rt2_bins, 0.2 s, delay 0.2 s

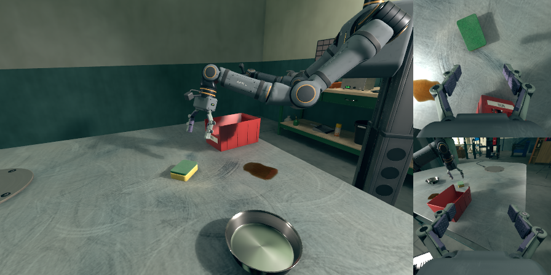R 656 -161 260, 33 92 -21, 94 -35 -6, 106. L 625 417 127, 17 29 -94, 93 -37 6, 89. Camera 310 1043 367, 38 -86 -35, -92 -39 -4

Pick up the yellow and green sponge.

0 128 128 128 128 128 128 0 131 148 125 129 126 147 34
